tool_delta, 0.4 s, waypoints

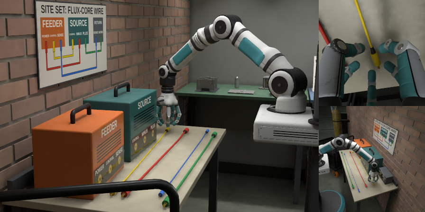R 41 506 2132, 0 100 0, -9 0 100, 52, tips 0 -34 147, 32 -10 147, 20 28 147, -20 28 147, -32 -11 147. Base. Camera 1359, 0 20 98, 100 -1 0

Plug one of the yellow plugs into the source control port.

R496498542499500500501t500500499i500500500m500500500r500500500l500500500
